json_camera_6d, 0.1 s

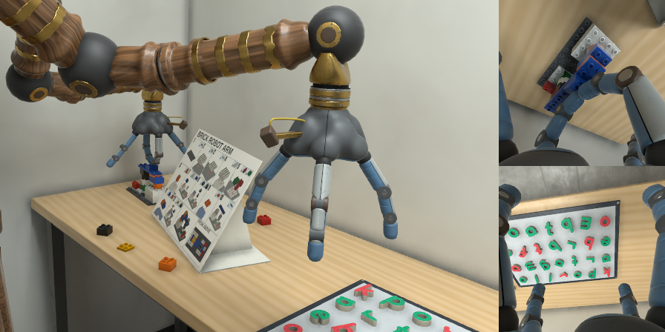R 109 87 773, -5 97 25, 17 -24 96, 195, tips 0 -110 179, 109 0 179, 0 109 179, -109 0 179. L -323 -6 1645, -5 97 25, 50 25 -83, 0, tips 0 7 161, 142 0 162, 0 -10 162, -141 0 162. Base. Camera 540, 5 -97 -25
{"right": {"position": [0.109, 0.087, 0.773], "rotation": [-0.984, -0.089, 0.155, 0.172, -0.240, 0.955], "gripper": 0.195, "thumb": [0.000, -0.110, 0.179], "index": [0.109, 0.000, 0.179], "middle": [0.000, 0.109, 0.179], "ring": [-0.109, 0.000, 0.179]}, "left": {"position": [-0.323, -0.006, 1.645], "rotation": [0.866, -0.083, 0.494, 0.498, 0.245, -0.832], "gripper": 0.000, "thumb": [0.000, 0.007, 0.161], "index": [0.142, 0.000, 0.162], "middle": [0.000, -0.010, 0.162], "ring": [-0.141, 0.000, 0.162]}, "base": [0.000, 0.000, 0.000]}

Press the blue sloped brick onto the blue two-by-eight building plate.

{"right": {"position": [0.109, 0.087, 0.773], "rotation": [-0.984, -0.089, 0.155, 0.172, -0.239, 0.955], "gripper": 0.195, "thumb": [0.000, -0.110, 0.179], "index": [0.109, 0.000, 0.179], "middle": [0.000, 0.109, 0.179], "ring": [-0.109, 0.000, 0.179]}, "left": {"position": [-0.323, 0.002, 1.647], "rotation": [0.866, -0.083, 0.494, 0.498, 0.245, -0.832], "gripper": 0.001, "thumb": [0.000, 0.006, 0.162], "index": [0.140, 0.000, 0.162], "middle": [0.000, -0.006, 0.161], "ring": [-0.139, 0.000, 0.163]}, "base": [0.000, 0.000, 0.000]}
